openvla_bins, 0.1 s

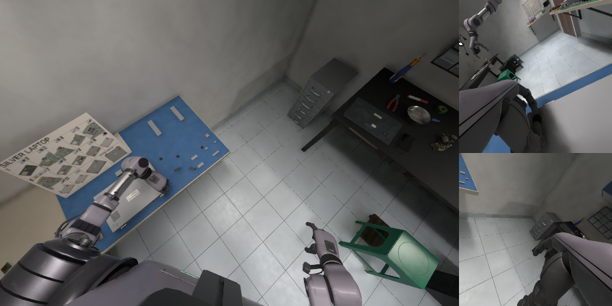R 336 354 647, 0 36 93, 32 -88 34, 56, tips 15 -2 124, 25 95 126, 5 44 74, -11 40 66, -27 38 60. L -377 197 869, 0 38 93, -81 -54 22, 6, tips 16 -30 108, 22 -58 109, 5 -44 66, -12 -42 59, -28 -40 53. Base. Head 19 69. Camera 1710, 0 -36 -93

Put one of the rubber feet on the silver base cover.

128 128 128 128 128 128 149 128 128 128 128 128 128 128 128 128 128 128 128 128 128 128 128 128 128 128 128 128 27 128 130 128 128 126 128 128 128 128 128 128 128 128 128 128 128 128 128 128 128
